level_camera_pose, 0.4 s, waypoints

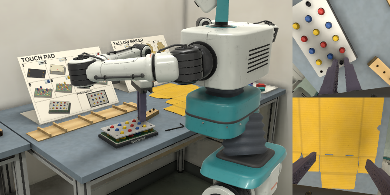R 262 404 1557, 0 100 0, 61 0 -79, 126. L -18 478 1242, 1 100 0, -31 0 95, 15. Base. Camera 1354, 0 30 95, 100 0 0
R565601639500600500561500421126 L496620560501600500469500595015 B500500500

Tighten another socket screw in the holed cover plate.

L496620560500600500407501536015
